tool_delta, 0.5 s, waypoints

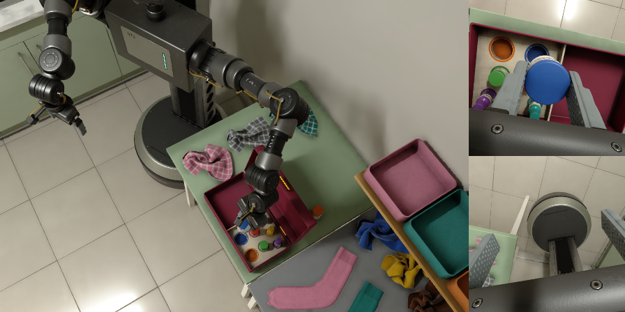R -498 1348 704, 0 100 0, -86 0 51, 110. L 85 1556 428, -26 96 -14, -50 -1 86, 41. Base. Camera 1753, 3 91 40, 100 -3 0

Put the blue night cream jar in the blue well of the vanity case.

R500500500 L476492586501501500460 B500500500
